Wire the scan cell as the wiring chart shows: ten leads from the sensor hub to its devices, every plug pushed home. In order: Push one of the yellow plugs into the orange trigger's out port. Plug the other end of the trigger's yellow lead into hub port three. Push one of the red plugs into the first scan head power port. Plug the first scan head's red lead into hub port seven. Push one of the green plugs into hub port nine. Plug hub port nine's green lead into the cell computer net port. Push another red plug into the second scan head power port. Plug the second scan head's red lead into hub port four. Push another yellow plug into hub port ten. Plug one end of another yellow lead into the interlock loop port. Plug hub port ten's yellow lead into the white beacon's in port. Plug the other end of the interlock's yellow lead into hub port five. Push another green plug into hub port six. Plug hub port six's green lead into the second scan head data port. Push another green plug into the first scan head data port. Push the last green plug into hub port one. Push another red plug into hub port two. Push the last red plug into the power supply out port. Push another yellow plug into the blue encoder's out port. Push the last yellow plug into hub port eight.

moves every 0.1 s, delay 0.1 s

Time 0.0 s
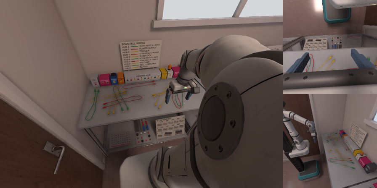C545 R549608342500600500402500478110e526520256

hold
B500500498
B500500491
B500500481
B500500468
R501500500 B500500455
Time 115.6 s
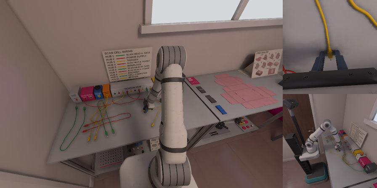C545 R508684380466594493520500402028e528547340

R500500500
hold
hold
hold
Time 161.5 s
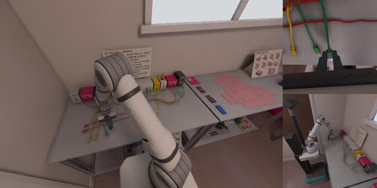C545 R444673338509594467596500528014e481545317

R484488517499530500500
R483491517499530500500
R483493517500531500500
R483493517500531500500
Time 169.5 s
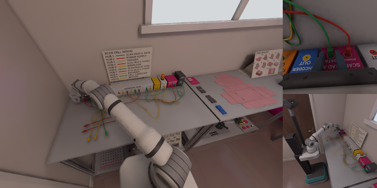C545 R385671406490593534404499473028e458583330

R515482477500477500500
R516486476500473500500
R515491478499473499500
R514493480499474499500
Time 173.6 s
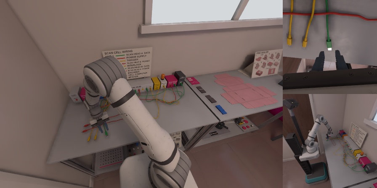C545 R438674330517594471586500550028e474546311

R500520500
R500521500
R500517500
R500511500
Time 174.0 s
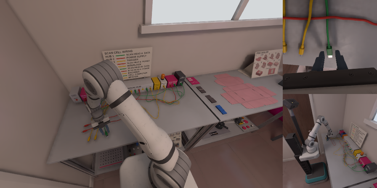C545 R438683329518594471586500550028e470551314

R500505500
R500502500
hold
R500500500500500500472
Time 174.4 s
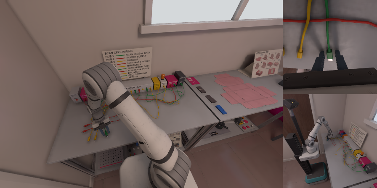C545 R438684329517594471586500550028e470552315

hold
hold
hold
hold
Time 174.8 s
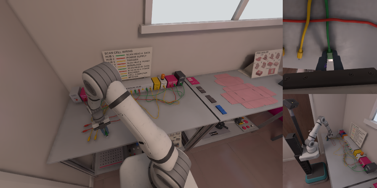C545 R438684329517594471586500550014e470552315

hold
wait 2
R501489502500500501500
R501478505501502501500
R501473512504511502500
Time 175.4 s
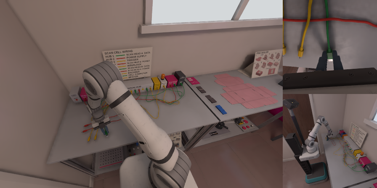C545 R438680330516594471587500549014e472549313

R500475519506521503500
R500480522507527502500
R501485521507529501500
R501489521506530501500
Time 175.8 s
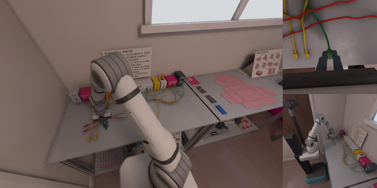C545 R438671339504597477599500514014e481543313

R501490521506530500500
R500492522506530499500
R500493521505530499500
R501494522505530499500
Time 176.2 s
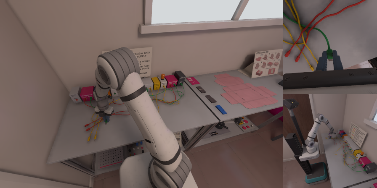C545 R438667348495599485595500469014e486540313

R501495523504530498500
R500496522503530498500
R500497521503530498500
R501497522502530498500
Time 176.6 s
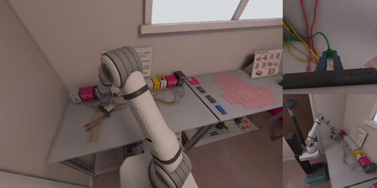C545 R439666358493600493572500430014e487540315

R501498522501531498500
R501499523501531499500
R501499523501530499500
R501498523500530500500
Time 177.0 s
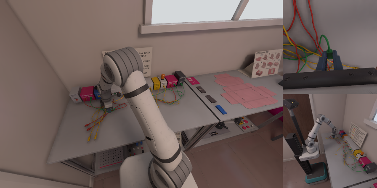C545 R439665368493600498533500406014e487542318

R501499523500531500500
R501501523500531501500
R500501523500531502500
R500501524501531503500
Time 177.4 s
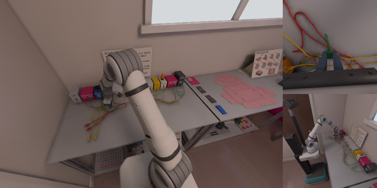C545 R439665378491600501487500401014e488545323

R501501524501530503500
R501502523501530504500
R500502524503530504500
R501504524503530504500
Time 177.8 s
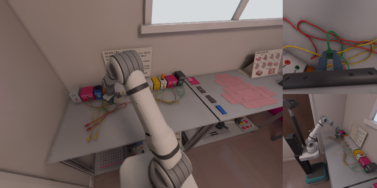C545 R439666389487599508445500417014e488547326

R500504525504530504500
R500504525505529504500
R500505524506528504500
R501506524506526504500
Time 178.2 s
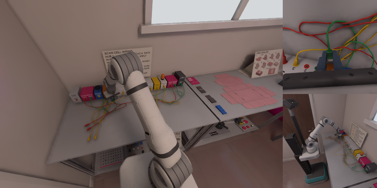C545 R439668399488597520414500448014e487550330

R500507525507524503500
R500511527508520503500
R499515529509514503500
R499516524506507502500
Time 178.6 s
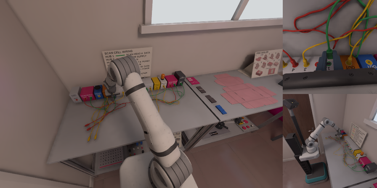C545 R439673411491594534403499475014e485556334

R499514516504502501500
R500508508
hold
hold
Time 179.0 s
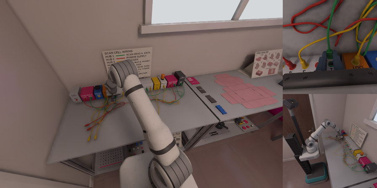C545 R439677415491592537403499477014e483560337

hold
R498499504
R497499508
R498499509500501499500
R498499507
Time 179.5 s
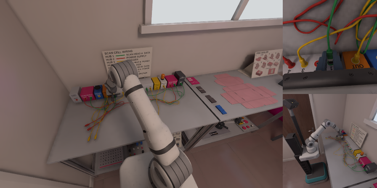C545 R438677418491592537403500477014e483562338

R498500507500500500500
R498500508
R498501511
R497501512
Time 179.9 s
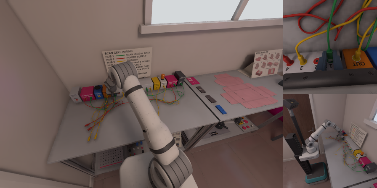C545 R437676420492593537403500477014e483563339

R496501515
R496501517
hold
hold
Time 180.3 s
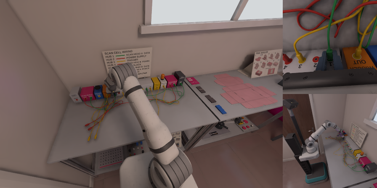C545 R437676423492593535403500477015e482565341

R499501505
R500501501
R500501500
hold
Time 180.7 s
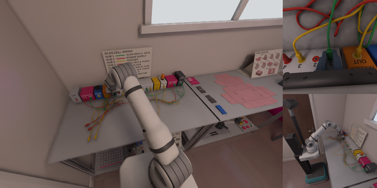C545 R437676422491593537403500477014e483564340

R500501500
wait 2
R500501501
R500501503
R499501505
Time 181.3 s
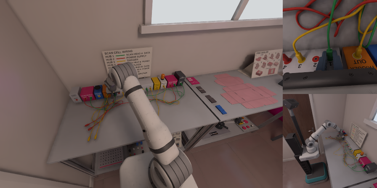C545 R437676422491593537403500477014e482564340

R499501507
hold
hold
R500501503
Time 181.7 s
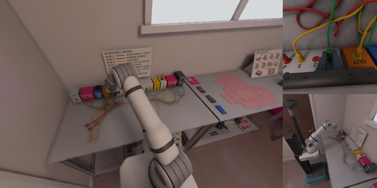C545 R437676423492593536403500477014e482565341

R500501499
R501501498
hold
hold
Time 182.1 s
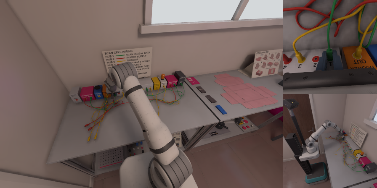C545 R437676422491592537403500477014e483564339

R501501498499500500514
hold
hold
hold
hold
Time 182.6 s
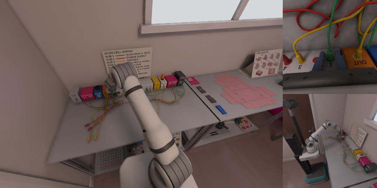C545 R437677422491593537403500477028e483564339

hold
R499494497
R498484493
R493477484500494500500
R487474473500484500500
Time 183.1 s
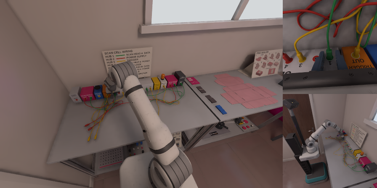C545 R437673419491593537403500476028e484559336

R483478466500477500500
R481484465499475500500
R481490465499474499500
R480493466499473500500
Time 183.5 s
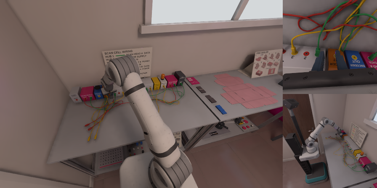C545 R429664405479593531416500446028e485551328

R480494465499473500500
R480496465499473500500
R480498464500472500500
R479499463500471499500
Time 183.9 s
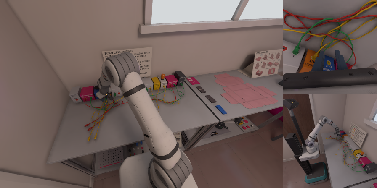C545 R421662390469593520444500417028e484547323

R478500462499471499500
R478502461499470499500
R478504461499469500500
R478505461500469500500
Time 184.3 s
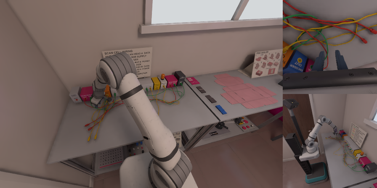C545 R411663374465594505485500401028e480547319

R478506461500469500500
R477507461500468499500
R478509464500469499500
R481512467500471500500
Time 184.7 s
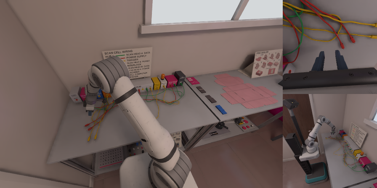C545 R401665357468594489532500405028e473551317

R485513474500478500500
R490513482500487500500
R495510490
R499505497499499500500
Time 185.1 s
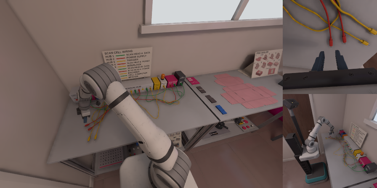C545 R395671347472594481557500418028e468555316

hold
hold
hold
R500503499501502500500
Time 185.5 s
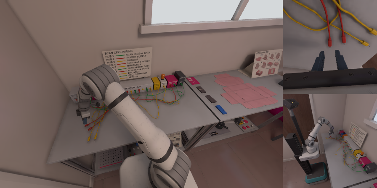C545 R395672347472594480557499418028e468555316

R501508499501504500500
R501514500500504500500
R501519500500504501500
R500521500
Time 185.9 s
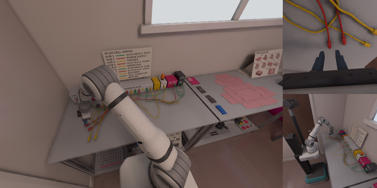C545 R396676347471594482553500415028e466557317

R500519500
R500514500
R500509500
R500503500
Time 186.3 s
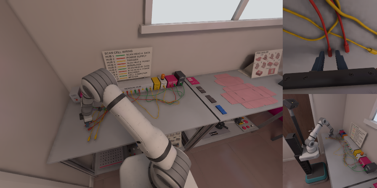C545 R396684346471594483552500415028e464561318

hold
R500500500500500500472
hold
hold
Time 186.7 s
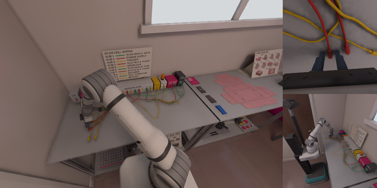C545 R396684346470594483552500415018e464561318

hold
hold
hold
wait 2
R502489502501500499500
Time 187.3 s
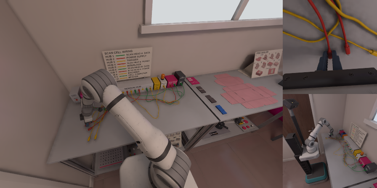C545 R396684347471594483552500415011e464561318

R505478505501501498500
R511471512502508495500
R517471520503516493500
R520475525504522492500
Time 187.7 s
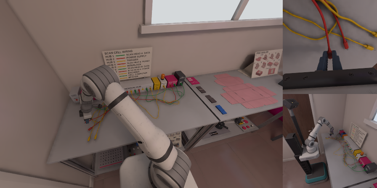C545 R400673352475596489541500409011e469554316

R522481526503525491500
R523486527502526491500
R524490529501527492500
R524492530500528494500
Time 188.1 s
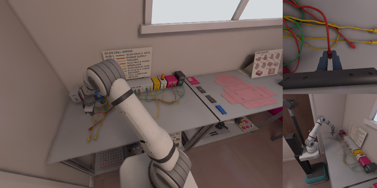C545 R410667364484599500504500400011e474550317

R525493531500529495500
R526495532500530497500
R526496533500530498500
R526498533500529500500
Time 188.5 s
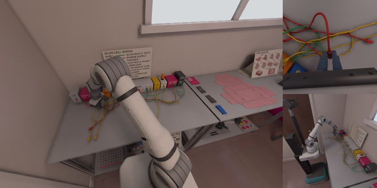C545 R421664377490599505460500408011e479550321

R526500534501529502500
R526501534503529504500
R526502534505529505500
R526504534507529505500
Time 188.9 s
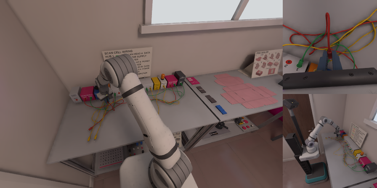C545 R432665392489599513425500434011e484550327

R526506534508527505500
R524508533510525505500
R522510533511523505500
R520513532511517504500
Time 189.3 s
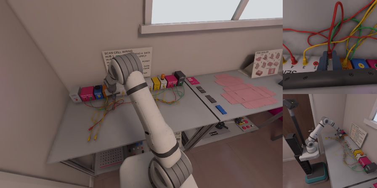C545 R443668407489595530406500467011e488551331

R518516531511511503500
R513517524508506502500
R506514514504502501500
R501508506502500500500
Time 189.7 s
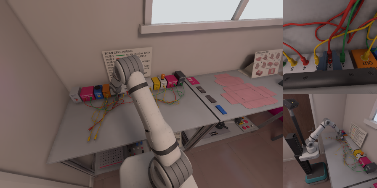C545 R448675417490591541403499477011e489556336

R500502502
R500500500
hold
R500500500
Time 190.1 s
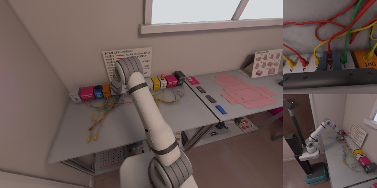C545 R448676418490590542403499477011e488557337

R500500504
R499501507
R499501508
R498500508
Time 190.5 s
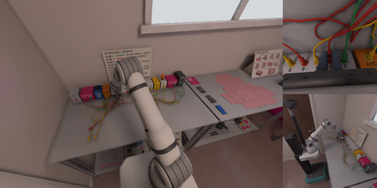C545 R448676420490590542403499477011e488558338

R498499507
R499500507
R499500507500499500500
R498499508
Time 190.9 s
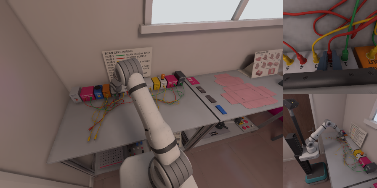C545 R447676423490590541403500477011e488560340

R497499511
R497499512
R497500511
hold
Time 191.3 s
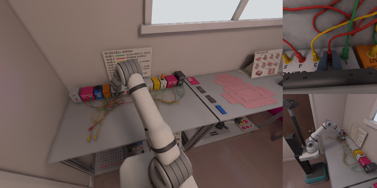C545 R447676425490591540403500476011e488561341

R499500504
R500500499
R500500498
hold
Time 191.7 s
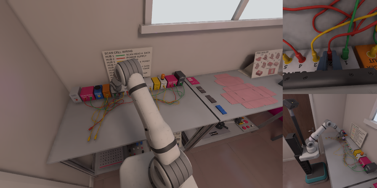C545 R447676424489590542403499477011e488560340

hold
R500499498500500500517
hold
hold
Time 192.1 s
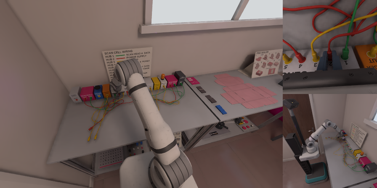C545 R447676424490590542403500477020e488560340

hold
R500500500
hold
R500495498499500500500
R498486494498500499500
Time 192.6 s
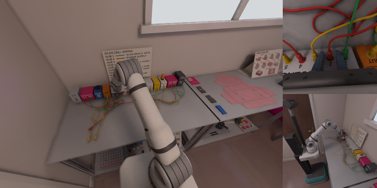C545 R447676423489590542403500477028e488560339

R495480487497497499500
R492479479495490498500
R489481474493484497500
R486485470491480497500
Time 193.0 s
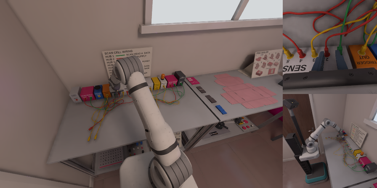C545 R444668417488593535406500467028e489553334

R484489466491477496500
R483491464492474495500
R482493463493473495500
R481495463494473495500
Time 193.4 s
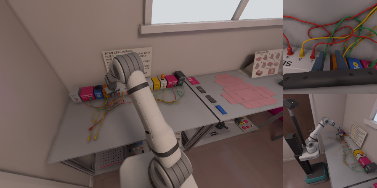C545 R437663402485597519423501436028e488549329

R481497462496472495500
R480498461497471496500
R480498461498471498500
R480499462499472500500
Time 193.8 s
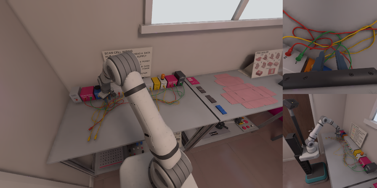C545 R429662386486599508456501410028e484547323

R481501461500472501500
R481502462500472502500
R481503463500473504500
R482504465500473506500
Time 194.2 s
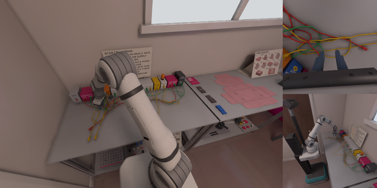C545 R420662369482598501497500400028e481545317

R483504466499474507500
R483505467498475507500
R483506468497475508500
R484507469496475508500
